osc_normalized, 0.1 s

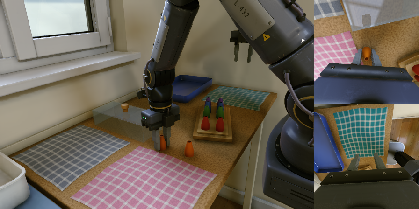R 442 -330 191, 0 0 -100, -99 -14 0, 45. L 442 220 17, 0 0 -100, -17 -98 0, 27. Base. Camera 24 669 397, 64 -67 -37, -73 -68 -4

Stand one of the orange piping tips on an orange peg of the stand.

[0.000, 0.000, 0.000, 0.000, 0.000, 0.000, 0.19, 0.001, 0.002, 0.022, 0.000, 0.000, 0.000, 0.57, 0.000, 0.000, 0.000]
